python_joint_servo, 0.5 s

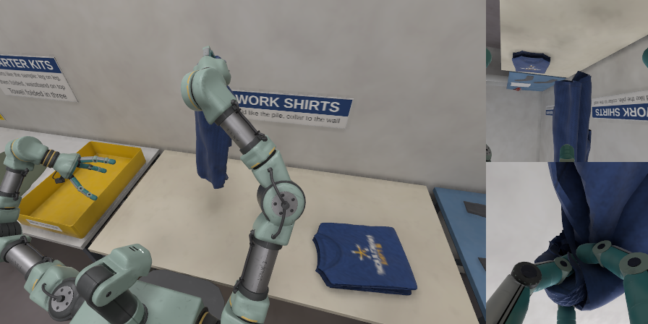R joints 139 15 -72 63 -135 88 120, 581 -42 781, 95 26 -17, -21 94 25, 13, tips 0 5 144, 14 11 145, -18 10 142. L joints 112 79 -69 92 -88 117 47, 408 386 420, 32 -67 -67, 64 67 -37, 142, tips 0 82 147, 71 -41 147, -71 -41 147. Torso joints 322. Base. Camera -83 -312 1045, 72 22 -66, 26 -97 -4
right.servo_j([2.421, 0.261, -1.258, 1.107, -2.363, 1.531, 2.090])
right.gripper.move(0.013)
right.move_thumb(0.000, 0.005, 0.144)
right.move_index(0.014, 0.011, 0.145)
right.move_middle(-0.018, 0.010, 0.142)
left.servo_j([1.947, 1.383, -1.199, 1.602, -1.535, 2.034, 0.818])
left.gripper.move(0.142)
left.move_thumb(0.000, 0.082, 0.147)
left.move_index(0.071, -0.041, 0.147)
left.move_middle(-0.071, -0.041, 0.147)
torso.move(0.322)
base.move(0.000, 0.000, 0.000)

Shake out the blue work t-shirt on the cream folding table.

right.servo_j([2.359, 0.399, -1.301, 1.503, -2.449, 1.568, 2.340])
right.gripper.move(0.018)
right.move_thumb(0.000, 0.028, 0.125)
right.move_index(-0.019, -0.011, 0.119)
right.move_middle(0.002, -0.001, 0.130)
left.servo_j([1.948, 1.382, -1.198, 1.603, -1.536, 2.034, 0.819])
